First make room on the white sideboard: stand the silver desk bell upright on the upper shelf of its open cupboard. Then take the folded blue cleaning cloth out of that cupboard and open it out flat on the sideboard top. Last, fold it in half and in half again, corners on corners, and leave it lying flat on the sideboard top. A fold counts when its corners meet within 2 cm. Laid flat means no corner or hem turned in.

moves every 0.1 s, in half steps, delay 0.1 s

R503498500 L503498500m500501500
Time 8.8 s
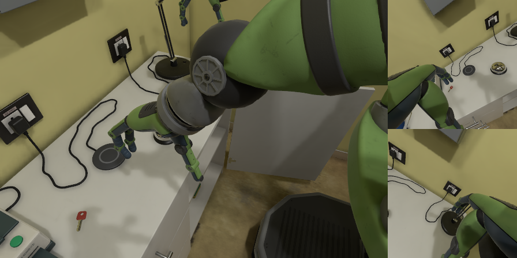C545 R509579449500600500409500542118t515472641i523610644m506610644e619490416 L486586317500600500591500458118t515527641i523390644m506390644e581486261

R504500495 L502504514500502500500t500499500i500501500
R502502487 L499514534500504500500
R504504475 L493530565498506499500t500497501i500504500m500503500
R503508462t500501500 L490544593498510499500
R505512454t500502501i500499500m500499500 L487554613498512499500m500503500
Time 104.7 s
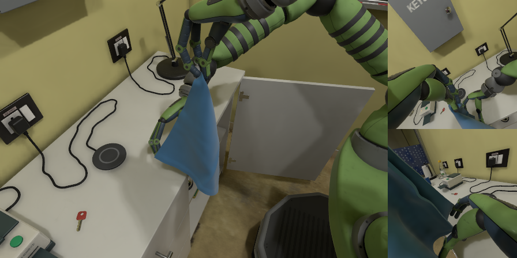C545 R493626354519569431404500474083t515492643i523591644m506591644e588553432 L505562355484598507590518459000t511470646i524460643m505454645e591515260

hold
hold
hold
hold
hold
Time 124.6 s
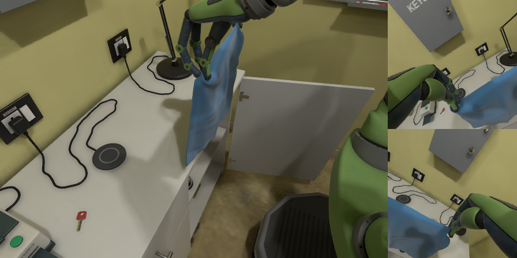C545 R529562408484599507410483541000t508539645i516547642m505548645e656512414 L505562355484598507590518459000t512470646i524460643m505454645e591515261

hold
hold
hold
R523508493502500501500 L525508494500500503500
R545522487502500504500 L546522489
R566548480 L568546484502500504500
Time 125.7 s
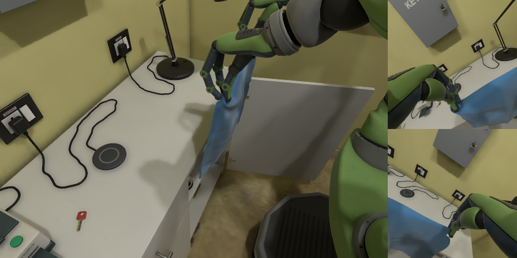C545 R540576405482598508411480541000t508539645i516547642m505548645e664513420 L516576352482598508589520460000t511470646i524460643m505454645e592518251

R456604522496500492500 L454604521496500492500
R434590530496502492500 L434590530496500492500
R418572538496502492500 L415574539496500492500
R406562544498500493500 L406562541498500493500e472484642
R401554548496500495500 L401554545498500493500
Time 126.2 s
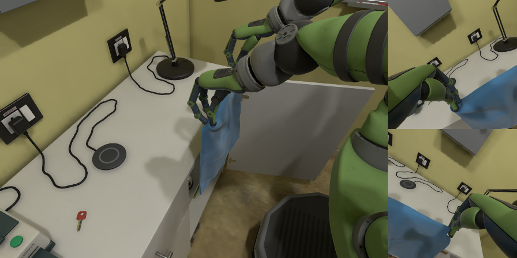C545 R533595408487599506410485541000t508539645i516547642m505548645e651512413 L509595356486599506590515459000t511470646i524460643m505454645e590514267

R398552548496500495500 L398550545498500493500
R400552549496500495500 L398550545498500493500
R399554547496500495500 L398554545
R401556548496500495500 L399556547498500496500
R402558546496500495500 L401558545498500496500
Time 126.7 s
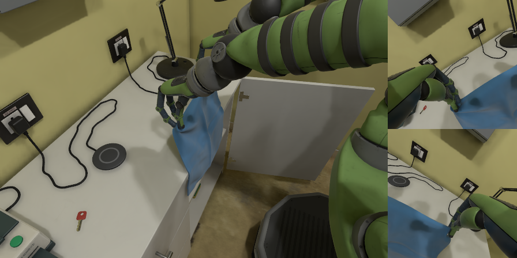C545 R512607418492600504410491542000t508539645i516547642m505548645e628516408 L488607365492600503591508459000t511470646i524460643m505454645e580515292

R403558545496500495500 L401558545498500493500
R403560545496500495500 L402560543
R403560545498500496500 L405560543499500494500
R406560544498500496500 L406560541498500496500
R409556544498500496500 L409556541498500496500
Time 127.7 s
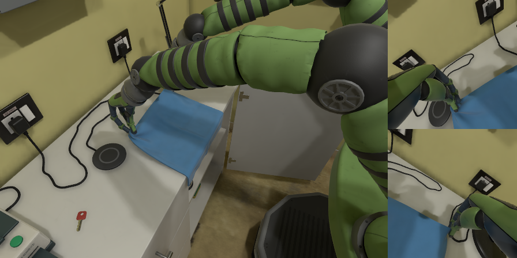C545 R475630435500600500409500542000t508539645i516547642m505548645e590543417 L451630382499600500591500459000t511470646i524460643m505454645e546540316

R437534530 L435534529
R440532530 L439532527
R445528526 L445528523
R453524522 L451524521
R468516516 L466516515
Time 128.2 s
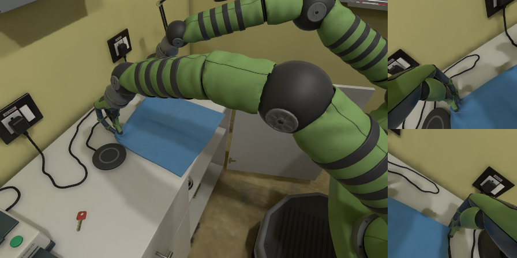C545 R462637441500600500409500542000t508539645i516547642m505548645e579559420 L438637388500600500591500458000t511470646i524460643m505454645e536555322

L484508508500500500500
hold
L500498500
hold
hold
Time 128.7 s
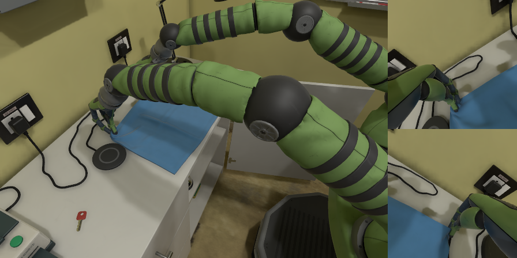C545 R458639443500600500409500542000t508539645i516547642m505548645e575566420 L434639390500600500591500458000t511470646i524460643m505454645e533561324

Ri502482491 Lt506465495
Rt508520498i504490495m501495496 Lt505476498i496508494m501506495
Rt505497502i505504499m501507498 Lt504497501i501490499m501492498
Rt503481502i504516501m500512499 Lt503511501i500478501m500486499
Rt503476501i501517501 Lt503516500i499479500m500485499
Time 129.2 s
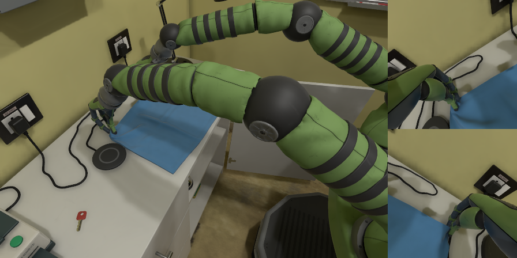C545 R458639443500600500409500542000t511538646i522551643m506552643e575566420 L433639390500600500591500459004t513468647i524452643m506447644e533562324

Rt504480500i501513501m500510501 Lt501514499i498482500m500487499
Rt502493500i500504501 Lt500505500i499495500m500495500
Rt501500500 Li500501500m500500501
R503494500t500499500i500501500m500504500 L503496500t500503500i501500501m500499501
R497480500m500503500 L497480500
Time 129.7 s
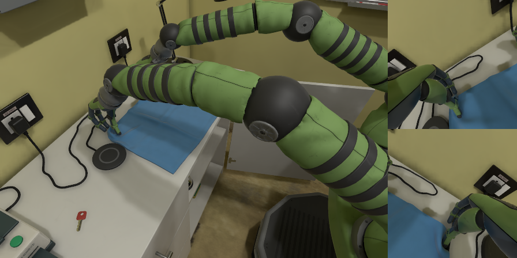C545 R458639443500600500409500542034t515516647i523566644m506565644e575566420 L433639390500600500591500459034t515483647i523435643m506434644e533562324

R496462502t500497500i500502500 L496462502t500503499i500497500m500497499
R514444495500500497500t500497500i500503500m500503500 L512444494500500497500t500503500i500497500m500497500
R538434486498500496500m500502500 L536436482m500498500
R568434474498500493500 L565434467498500496500t500502500i500499500
R589440465498500493500 L585440457498500493500
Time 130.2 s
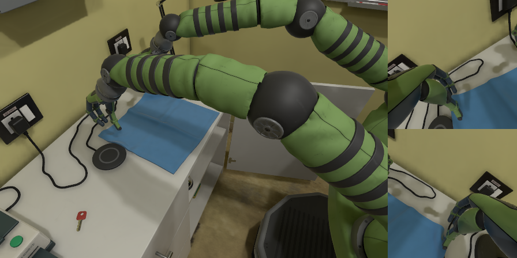C545 R460631442501600499409501542042t515512647i523569644m506569644e577563420 L436631389501600500591499459042t515487647i523431644m506430644e534559323

R599448459498500493500 L595448451496500492500
R597454461498500493500 L592454452496500492500
R581464466496500495500 L579462459
R563472477496500495500 L560472470496500495500
R539482485 L539484482498500496500
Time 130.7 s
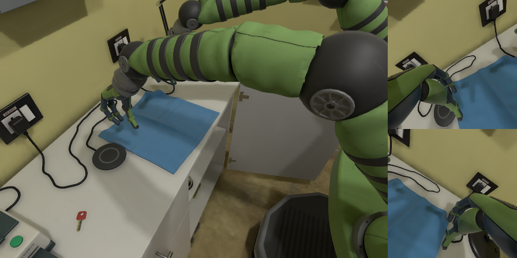C545 R477622435505600498409505542042t515512647i523569644m506569644e591543419 L452622380505600498591495459042t515488646i523430644m506430644e545540314

hold
hold
L504496498
hold
hold
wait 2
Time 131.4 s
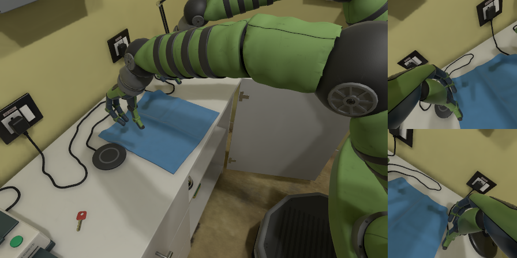C545 R481620434506600497409507542042t515512647i523569644m506569644e594540419 L456620379506600497591493459042t515488646i523430644m506430644e548537312

L500496500
hold
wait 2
R494502501500508500500i500499500
R486506505500518500500
R475512506500530500500t500503500i500497499m500498499
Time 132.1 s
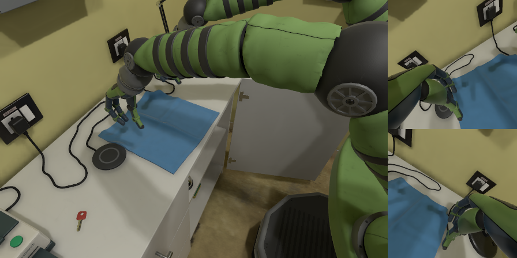C545 R480621434506600497410507543042t515512647i523569644m506569644e594540418 L456620379506600497591493459042t515488646i523430644m506430644e548537312

R468514509500540500500t500501500i500499500m500499500
R463518512500546500500t500502500i500498500m500499500
R462518514502548501500t500499499i500501500m500501500
R462518514503550500500t500501500i500501500m500499500
R460518513503550500500i499500500m500500501
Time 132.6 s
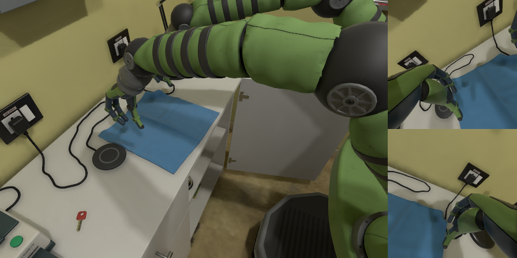C545 R474624436505600495423508564038t515514646i523567644m506568643e586546412 L456620379506600497591493459042t515488646i523430644m506430644e548537312

R460518513502550501500i500499500m500499500
R460520513502548501500i500501500
R463528512500546500500i500499500m500499500
R464538511500540500500i500499500m500499500
R473546509500530500500
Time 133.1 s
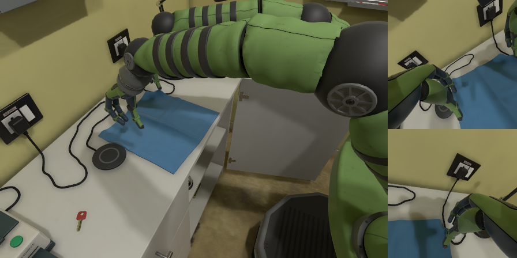C545 R465628439504600494451507587037t515515647i523567644m506567644e574562406 L456620379506600497591493459042t515488646i523430644m506430644e548537312

R481548505
R489546504
R493542502 L503498500
R498528503
R500516503
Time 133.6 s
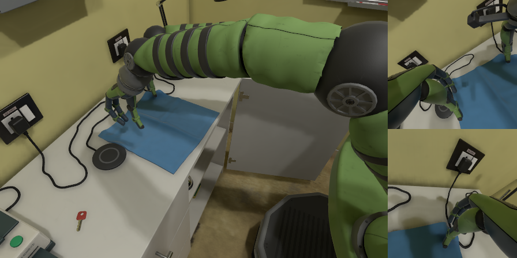C545 R461638440503600493460507592036t515515647i523566644m506567644e567578406 L456620379506600497591493459042t515488646i523430644m506430644e548537312

hold
Rt500502500i500498500m500497500
Rt500505500i500495500m500495500
Rm500495500
Rt500505500i500495500m500495500
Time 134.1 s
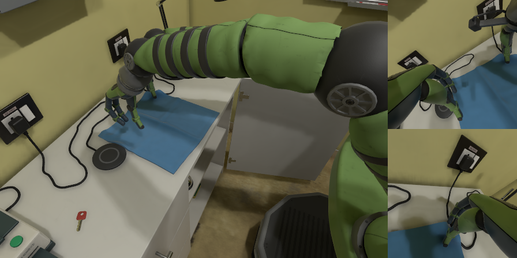C545 R461639440503600493460507592029t515518647i523563644m506563644e567580406 L456620379506600497591493459042t515488646i523430644m506430644e548537312

Rt500505500i500495500m500495500
Rt500505500i500495500m500495500
Rt500505500i500495500m500495500
Rt500504500i500495500m500495500
Rt500504500i500495500m500495500
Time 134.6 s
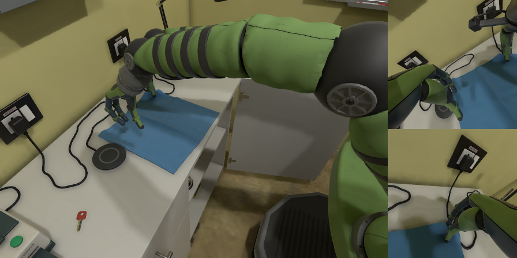C545 R461639440503600493460507591014t515525647i523555644m506555644e567580406 L456620379506600497591493459042t515488646i523430644m506430644e548537312

Rt500504500i500495500m500495500
Rt500504500i500495500m500495500
Rt500504499i500495500m500495500
Ri500494500m500494500
Rt500505499i500494499m500494499
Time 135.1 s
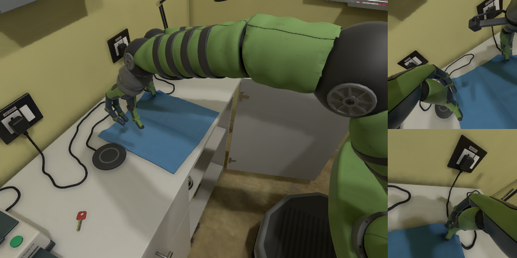C545 R461639440503600493460507591004t515529646i524549645m506548645e567580406 L456620379506600497591493459042t515488646i523430644m506430644e548537312

Rt499500500i499493499m500493499
Rt500507500i498494497m500496497
Rt501522498i496488493m500493495
Rt502535495i494482489m499490493
Rt502537494i494480489m499488493
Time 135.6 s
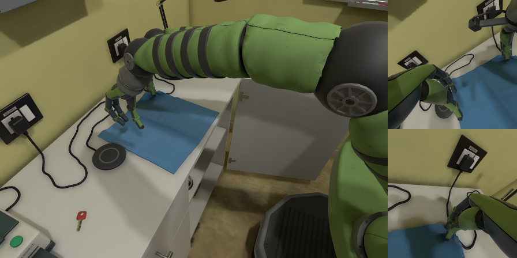C545 R461639440503600493460507592002t515528646i524546644m506546645e567580406 L456620379506600497591493459042t515488646i523430644m506430644e548537312

Rt502537494m499487493
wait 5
R504498501
hold
hold
hold
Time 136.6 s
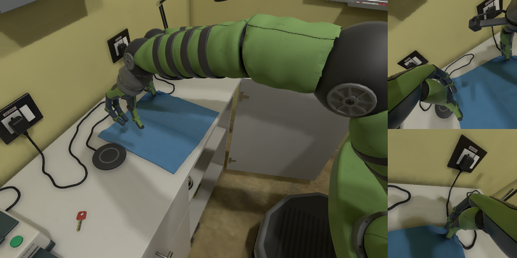C545 R461639440503600493460507592000t514531646i524544644m507546644e567579406 L456620379506600497591493459042t515488646i523430644m506430644e548537312

R504490501508500503500
R506484502515500506500
R508476503524498511500
R506472505530496513500
R506478512535496517500
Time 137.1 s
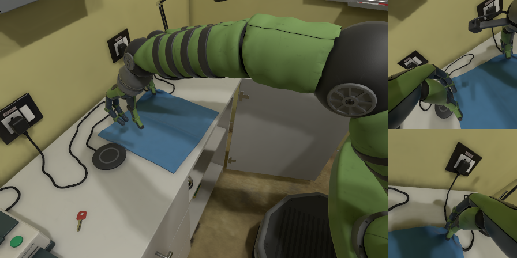C545 R461637441499600502460498592000t514531646i524544644m507546645e568574403 L456620379506600497591493459042t515488646i523430644m506430644e548537312

R505486516537496518500
R504492518534496515500
R504498515529498515500
R504504508522498511500e501496468
R504512501e500502477
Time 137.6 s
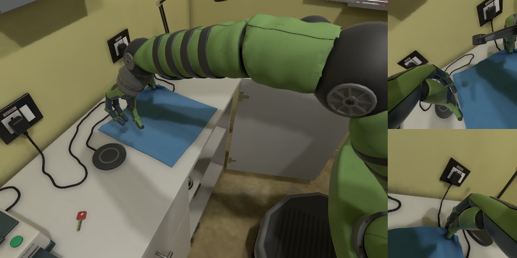C545 R461635445489597523459474588000t514531646i524545644m507547645e571565393 L456620379506600497591493459042t515488646i523430644m506430644e548537312

R504512498508500503500t503525497i496489493m499493495e498506489
Rt502505501i498504498m499505498
Rt501492501i499514500m499512499
Rt501488500i499514500m500511499
Rt501487500i500511501m500509500
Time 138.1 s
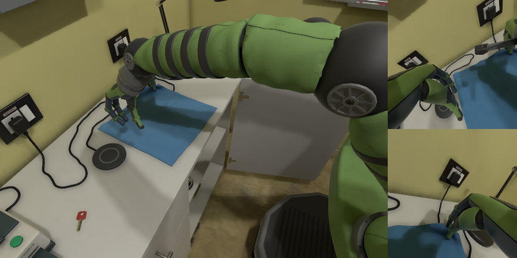C545 R461637445487595528460469586012t515528647i523555643m506556644e572565390 L456620379506600497591493459042t515488646i523430644m506430644e548537312

Rt500495500i500504500m500503500
Rt500499500i500499500
R503494500t500502500m500499500
R502478501
R503458502498498499500t500499500i500501500m500501500
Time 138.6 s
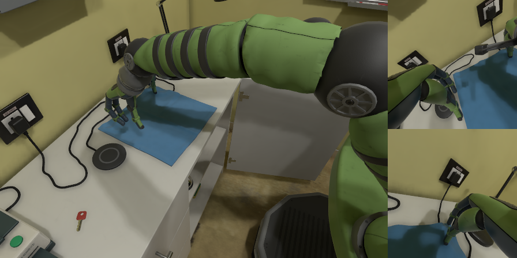C545 R461636445487595528460469586025t515521647i523560644m506561644e572565390 L456620379506600497591493459042t515488646i523430644m506430644e548537312

R514446495495490496500t500499500
R525444487490480493500t500497500i500503500m500503500
R539454472487470488500i500503500
R547466461482464484500t500497500i500503500m500503500
R554478455480460483500t500497500i500503500m500503500
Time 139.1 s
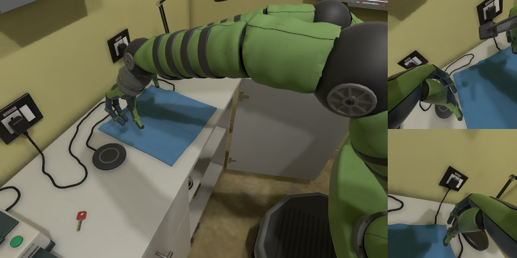C545 R465628443489597522449475583030t515518647i523564644m506564644e576557392 L456620379506600497591493459042t515488646i523430644m506430644e548537312

R555482454479460481500t500497500
R556484452479458481500t500496500i500503500m500503500
R555484451479458481500i500503500
R555486451479458481500t500496500i500504500m500504500
R552486454479460481500
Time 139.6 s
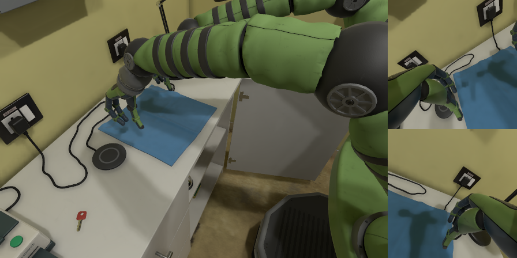C545 R476625433497600507426493567040t515513647i523568644m506568644e588542401 L456620379506600497591493459042t515488646i523430644m506430644e548537312

R545488461482466484500t500497499i500502500m500503500
R535490471486474489500
R522492481490484493500
R513496490
hold
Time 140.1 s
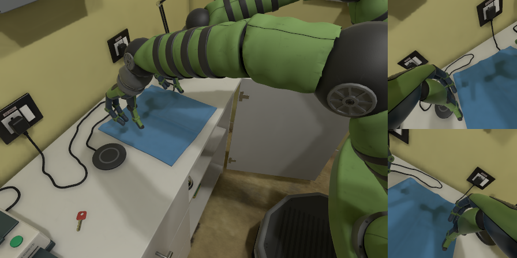C545 R483624426505600497415506552045t515511646i523571644m506572644e595537411 L456620379506600497591493459042t515488646i523430644m506430644e548537312

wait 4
R501498498
hold
hold
R502514507 L504518508500504500500t500501500i500499500m500499500
R504532518 L507538518500510500500t500502500i500498500m500498500
R505554526 L508564529500514500500
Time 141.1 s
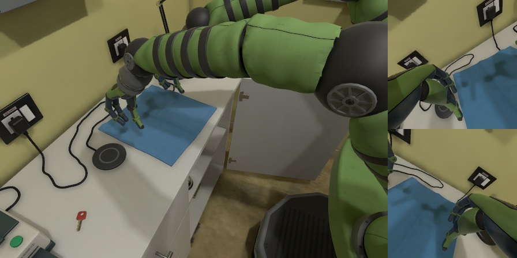C545 R483624425506600496414507551045t515511646i523571644m506572644e595537412 L456620379506600497591493458043t515488646i523430644m506430644e548537312

R505564529 L510576533500516500500
R505562524 L509576527500514500500
R505558516 L508570519
R504548508 L506556509
R503538502 L504544505
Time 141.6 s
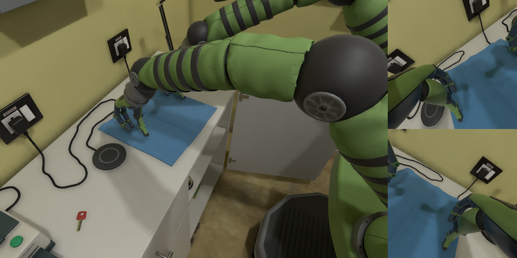C545 R484635430506600496414507551045t515511646i523571644m506572644e592540414 L457634384506600496587493450046t515490646i523429644m506429644e544542315

R502526501 L502528501
R503514500500498500500
hold
Rt500503500i500497500m500497500 Lt500498500i500503500m500503500
Rt500505500i500495500m500495500 Lt500496500i500505500m500505500
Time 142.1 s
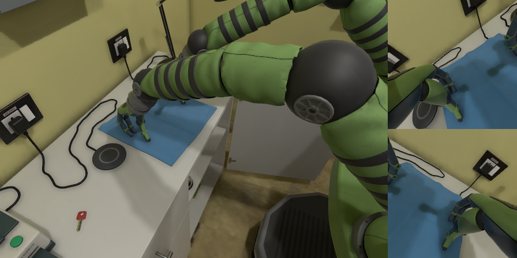C545 R484640431506600496414507551045t515511646i523571644m506572644e590542413 L457640385506600496586493450046t515490646i523429644m506429644e543544317

Rt500505500i500495500 Lt500496500i500505500m500505500
Rt500505500i500495500m500495500 Lt500495500i500505500m500505500
Rt500505500i500495500m500495500 Lt500495500i500505500m500505500
Rt500505500i500495500m500495500 Lt500495500i500505500m500505500
Rt500505500i500495500m500495500 Lt500495500i500505500m500505500
